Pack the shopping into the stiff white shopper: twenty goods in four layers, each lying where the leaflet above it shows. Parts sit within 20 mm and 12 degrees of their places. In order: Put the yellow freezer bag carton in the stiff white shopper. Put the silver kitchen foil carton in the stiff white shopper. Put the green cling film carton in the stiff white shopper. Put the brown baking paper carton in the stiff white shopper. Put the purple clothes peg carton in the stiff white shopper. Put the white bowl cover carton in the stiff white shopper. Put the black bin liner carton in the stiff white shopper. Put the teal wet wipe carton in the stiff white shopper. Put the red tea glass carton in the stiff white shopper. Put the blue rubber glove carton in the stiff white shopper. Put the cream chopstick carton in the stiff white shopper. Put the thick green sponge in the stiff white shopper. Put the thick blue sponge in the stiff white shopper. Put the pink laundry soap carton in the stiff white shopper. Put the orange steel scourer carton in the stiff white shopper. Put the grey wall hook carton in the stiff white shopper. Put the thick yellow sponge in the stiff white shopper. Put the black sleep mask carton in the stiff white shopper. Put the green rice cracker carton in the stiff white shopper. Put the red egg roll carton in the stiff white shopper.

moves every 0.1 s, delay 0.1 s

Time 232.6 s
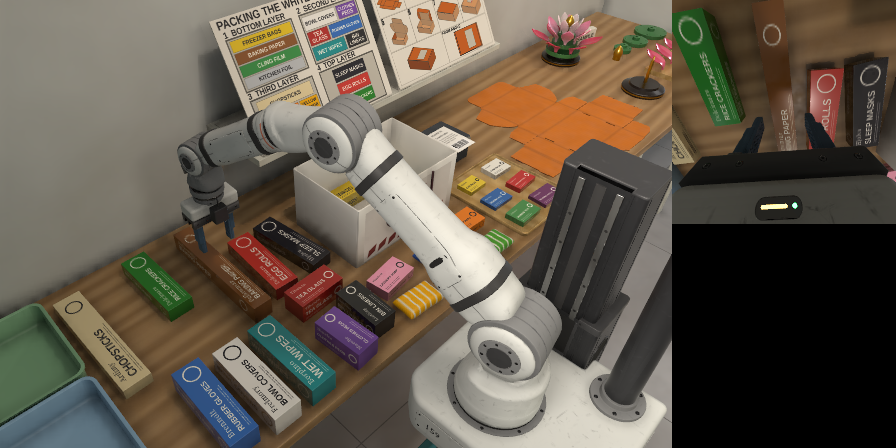C541 R435718490500600500575500566058e503618441

R500500500
hold
hold
R500512500
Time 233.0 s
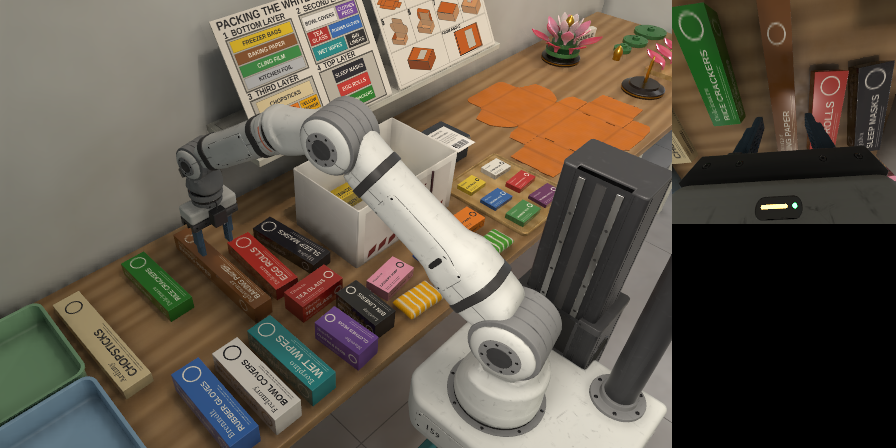C541 R435719489500600500573500568058e503619441

R500525500
R500537500
R500538500
R500533499
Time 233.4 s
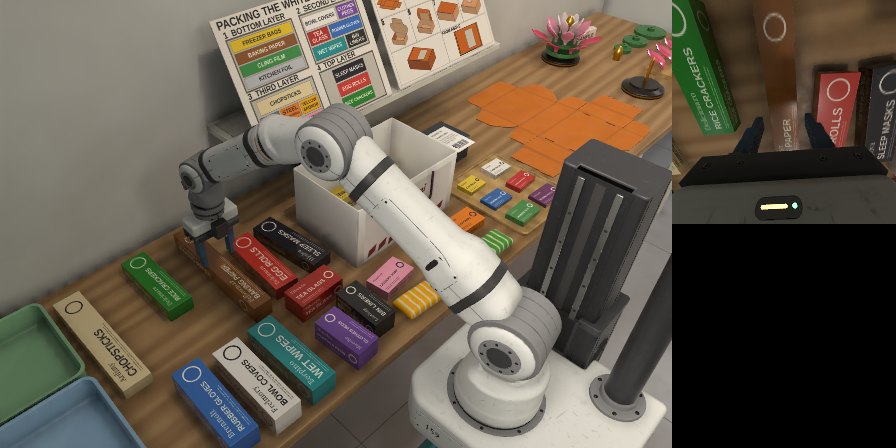C541 R435730489500600500574500568058e501623443

R500525500
R500514500
R500505500
hold
